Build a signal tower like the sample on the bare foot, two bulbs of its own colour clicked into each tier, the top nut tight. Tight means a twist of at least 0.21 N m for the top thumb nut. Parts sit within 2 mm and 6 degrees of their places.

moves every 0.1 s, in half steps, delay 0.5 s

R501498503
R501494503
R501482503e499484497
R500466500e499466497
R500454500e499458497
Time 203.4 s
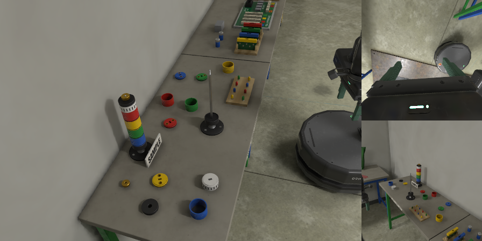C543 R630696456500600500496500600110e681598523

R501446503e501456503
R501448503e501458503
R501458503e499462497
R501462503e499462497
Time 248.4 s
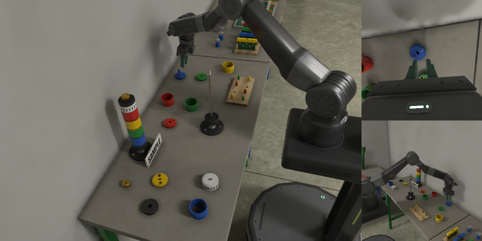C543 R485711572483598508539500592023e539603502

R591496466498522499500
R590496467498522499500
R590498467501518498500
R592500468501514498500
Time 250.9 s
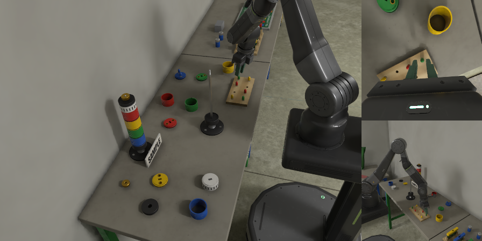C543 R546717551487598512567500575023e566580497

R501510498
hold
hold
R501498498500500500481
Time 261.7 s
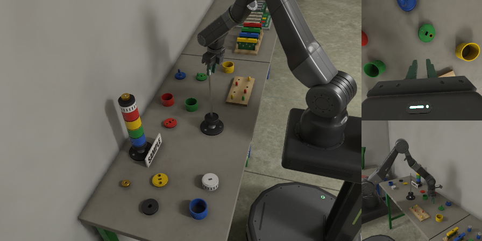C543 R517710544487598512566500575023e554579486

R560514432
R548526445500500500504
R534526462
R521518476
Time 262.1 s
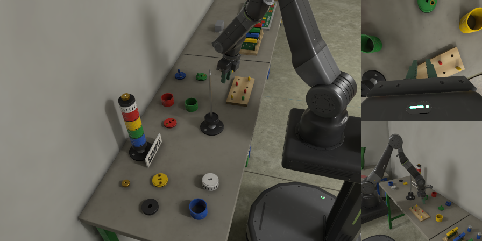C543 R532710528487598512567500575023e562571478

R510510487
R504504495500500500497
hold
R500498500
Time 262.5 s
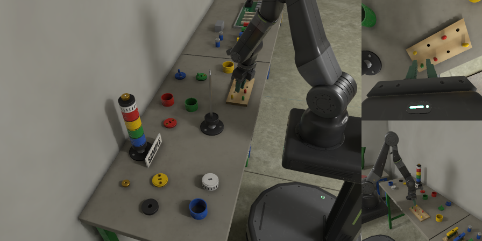C543 R544714514487598512566500575023e562570476

hold
hold
hold
hold
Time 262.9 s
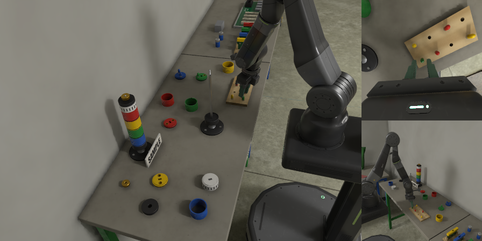C543 R546716512487598512567500575027e562571477

hold
hold
hold
hold
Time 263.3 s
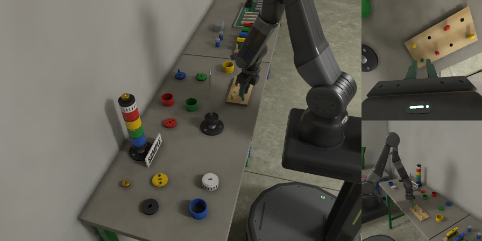C543 R546716512487598512567500575024e562571476

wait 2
R503504499500500500503
R503508499
R503514499501500498500
R503518497501500498496
R502520496
R501520498500500500492
R503516499
R502508501
R501502498
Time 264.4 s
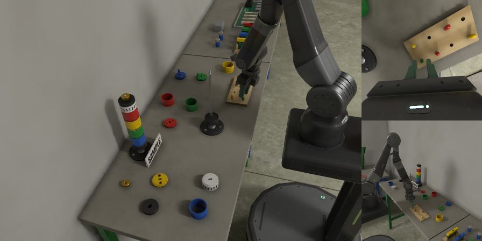C543 R546719512488599512566499575027e559573479

hold
hold
R503500499500500500481
hold
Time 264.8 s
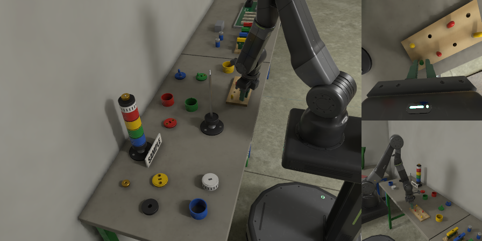C543 R546723512488599512567499575019e556576481

hold
hold
hold
hold
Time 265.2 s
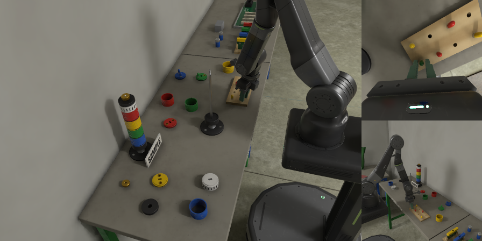C543 R546723512488599512567499575012e556576481

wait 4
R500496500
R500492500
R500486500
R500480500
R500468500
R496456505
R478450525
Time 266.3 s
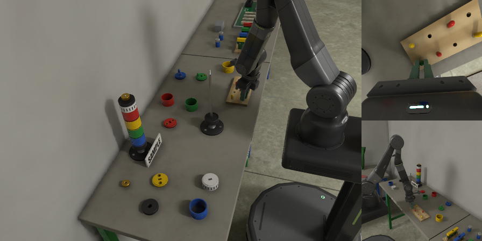C543 R546722512488599512567499575011e557575481

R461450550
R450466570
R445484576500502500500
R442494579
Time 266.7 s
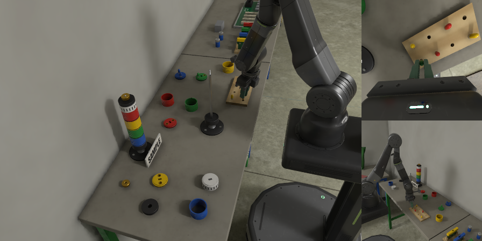C543 R546717513488599512567499575012e562570476

R444496578502504501500
R444496578
R443498576502504501500
R442498577500504500500
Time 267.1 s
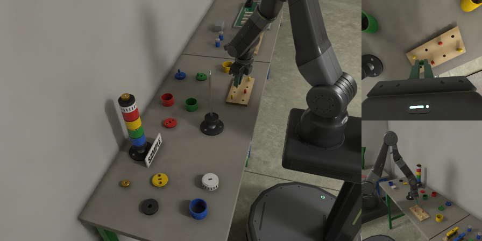C543 R537708525488599511567500575011e563571478

R442500579500504500500
R443510576
R446520568
R458526552
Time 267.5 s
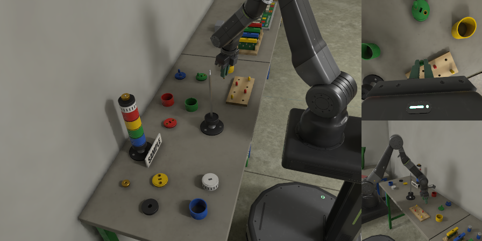C543 R524707543488599512568499573011e557578486

R473528532
R488526512
R500524500
R502522496
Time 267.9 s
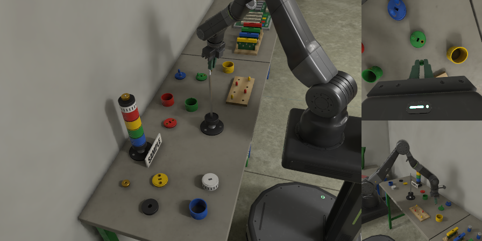C543 R510710562489599512570499571011e550589496

R501518498
R499514497
R502508496
R502504496
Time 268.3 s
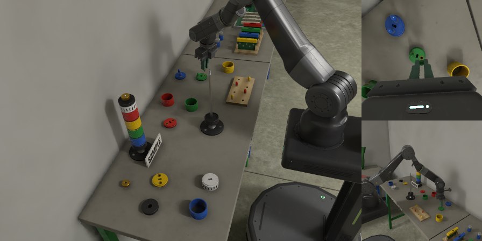C543 R506717566489599512570499571011e546595500

hold
R501498498
hold
hold
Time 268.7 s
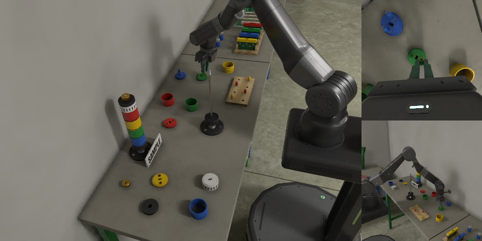C543 R506720566489599512570499571011e545597502

hold
hold
R502496496
hold
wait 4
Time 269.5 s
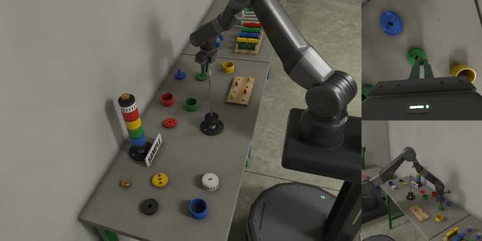C543 R506720566489599512570499571011e545597502

hold
hold
hold
R500498500
R498498499
R498498499
R500498500
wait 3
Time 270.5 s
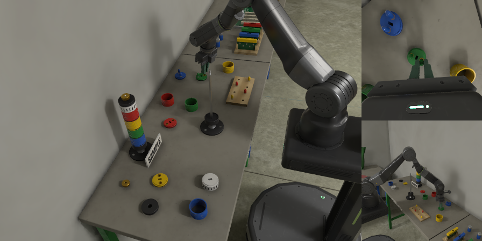C543 R506720567489599512570499571011e545597502

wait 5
R502500496
hold
R502502496
R501502498
R501502498
R499504497
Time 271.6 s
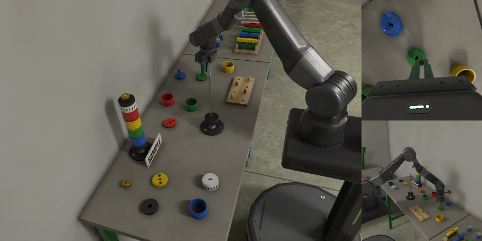C543 R505720567489599512570499571011e545597502

hold
hold
hold
hold
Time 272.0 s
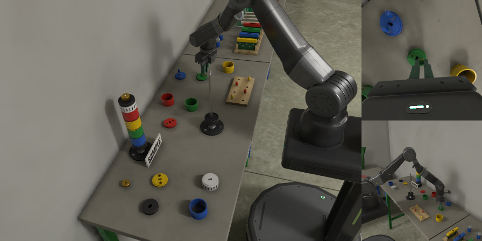C543 R506721567489599512570499571011e544598502

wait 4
R501502498
R503504499
R501506498
R501508498
R501510498
R501510498
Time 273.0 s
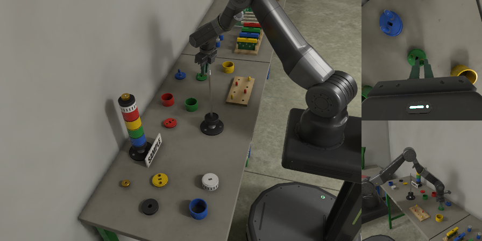C543 R505721567489599512570499571011e544598502

R501508498
R501508498
hold
hold
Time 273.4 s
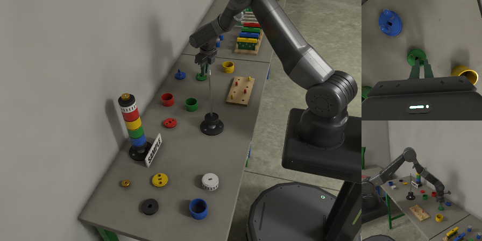C543 R505723567489599512570499571011e544599502

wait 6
R501504498
R501500498
R501496498
R501492498
R502490496
R502492496
hold
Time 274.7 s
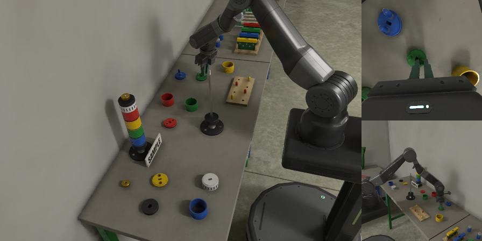C543 R505723567489599512570499571011e544599503

hold
hold
hold
hold
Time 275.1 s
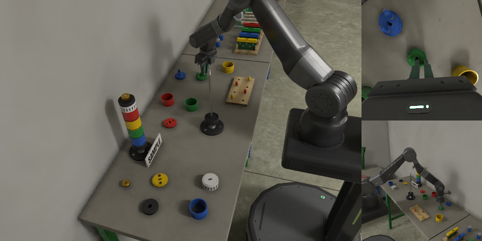C543 R505722566489599512570499571011e544598502

R501500498
hold
R501502498
R501502498500500500515
R501500498500500500508
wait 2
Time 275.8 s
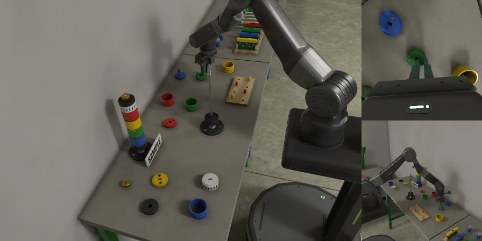C543 R505722567489599512570499571011e544598502

hold
hold
hold
hold
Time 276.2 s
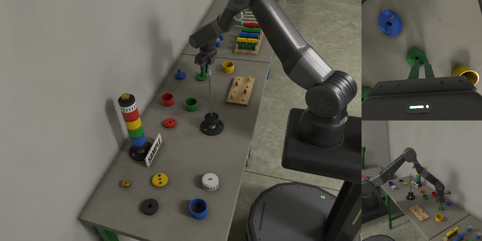C543 R505722567489599512570499571026e544599502

R501486498
R503472497502500501505
R517456492
R532446486
R558456477
R582476468500502500503
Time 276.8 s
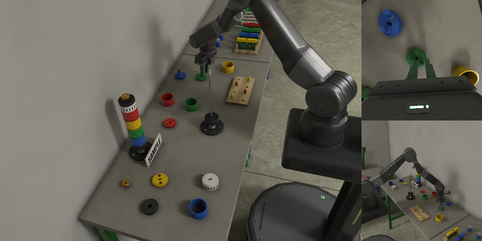C543 R505722567489599512570499571019e544598502

R590490467
R590496469500502500500
R590496469500504500500
R590496467
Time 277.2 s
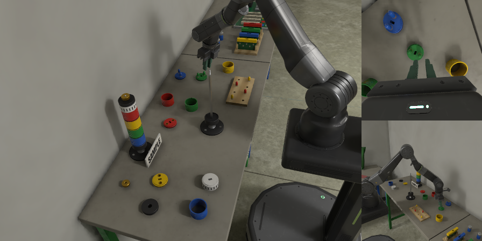C543 R512712564488598513570499571024e551589498

R590498467498502499500
R589500467498502499500
R581510470500502500500
R567524472
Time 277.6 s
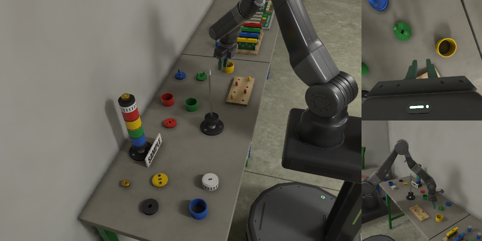C543 R532711557488598513572499570022e561581495

R546524481500500500505
R527518488
R512508492
hold
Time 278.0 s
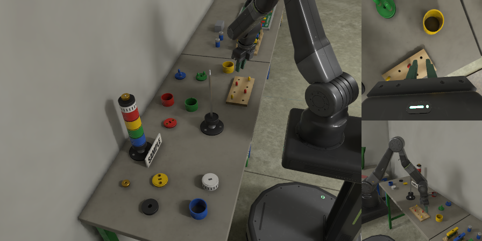C543 R553713550488598513573500569022e570576494

R501498498501500498505
R501500498501500498497
R499500497500500500500
hold
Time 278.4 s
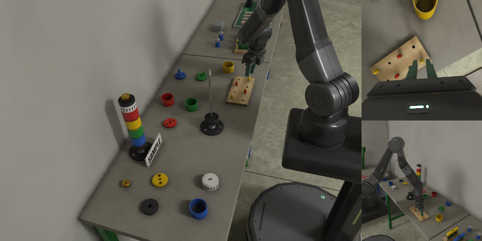C543 R558716548487598513573500569022e572577496

hold
hold
hold
hold
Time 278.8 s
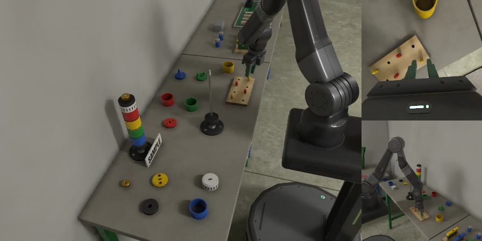C543 R558716548488598513573500569024e572577496

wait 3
R502502496
R502506496500500500503
R502512496
R502518496500500500497
R502520496
R502518496500500500495
R502514496
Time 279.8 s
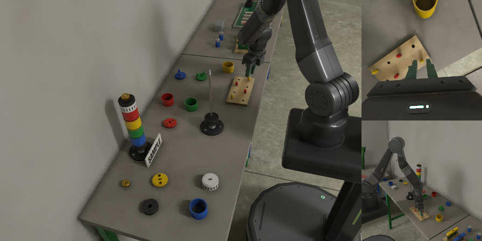C543 R558717548488598513573500569024e571577497

R502510496
hold
hold
R501498498500500500481
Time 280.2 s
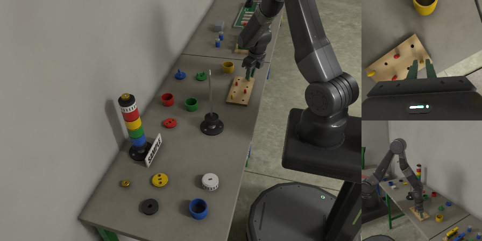C543 R558721547488599512573500569019e570580499

hold
hold
hold
hold
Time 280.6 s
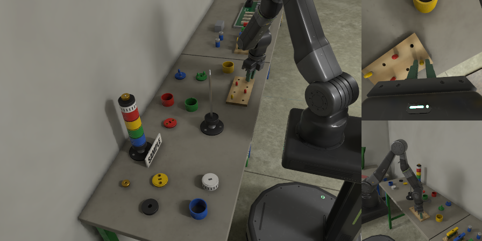C543 R559723547488599512573500569019e569581500

hold
R501494498
R501490498
R501484498
R501478498
R499468497
R498456490
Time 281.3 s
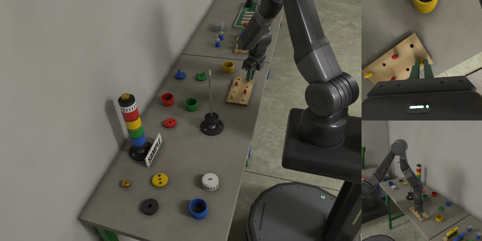C543 R559722547488599512573500569011e569581500

R492450464
R482450436
R472468418500496500500
R467490410500494500500
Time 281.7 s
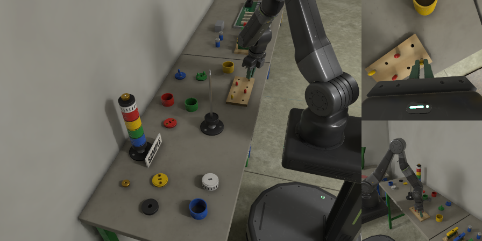C543 R558718547488599512573500569011e571578497

R466500407499490502500
R467498405499486502500
R470498404500484500500
R472498405500482500500
